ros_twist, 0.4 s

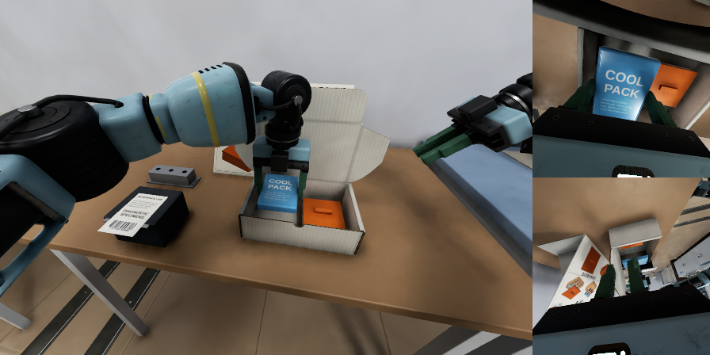R 650 -239 986, -1 71 -71, -100 -1 0, 22. L 605 47 889, 0 0 -100, 0 -100 0, 84. Base. Head 10 35. Camera 245 15 1174, 81 14 -57, 17 -98 0

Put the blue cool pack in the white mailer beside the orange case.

right_twist: {linear: {x: 0.000, y: 0.000, z: 0.000}, angular: {x: 0.00, y: 0.00, z: 0.00}}
right_gripper: {position: 0.022}
left_twist: {linear: {x: 0.002, y: 0.001, z: -0.144}, angular: {x: 0.00, y: 0.00, z: 0.00}}
left_gripper: {position: 0.074}
cmd_vel: {linear: {x: 0.000, y: 0.000}, angular: {z: 0.000}}
head: {pan: 0.00, tilt: 0.00}
